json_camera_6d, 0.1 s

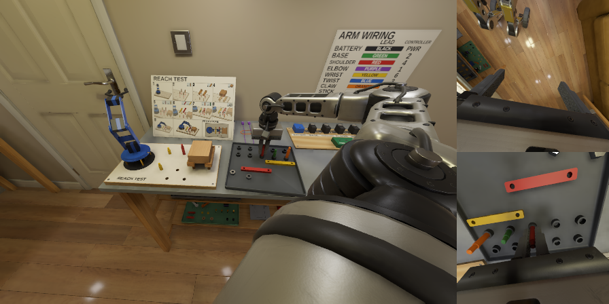R 147 -5 650, 0 77 64, -100 -3 5, 11. L -364 212 -82, 0 77 64, -67 48 -57, 110. Base. Head -48 40. Camera 454, 0 -77 -64
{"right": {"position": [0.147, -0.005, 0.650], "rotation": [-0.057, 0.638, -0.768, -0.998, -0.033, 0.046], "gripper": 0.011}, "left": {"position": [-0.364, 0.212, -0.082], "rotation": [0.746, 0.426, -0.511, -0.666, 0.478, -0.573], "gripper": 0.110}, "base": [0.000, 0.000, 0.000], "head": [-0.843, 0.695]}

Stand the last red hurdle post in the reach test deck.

{"right": {"position": [0.145, -0.017, 0.640], "rotation": [-0.057, 0.638, -0.768, -0.998, -0.034, 0.046], "gripper": 0.000}, "left": {"position": [-0.364, 0.212, -0.082], "rotation": [0.746, 0.426, -0.511, -0.665, 0.478, -0.573], "gripper": 0.110}, "base": [0.000, 0.000, 0.000], "head": [-0.842, 0.694]}
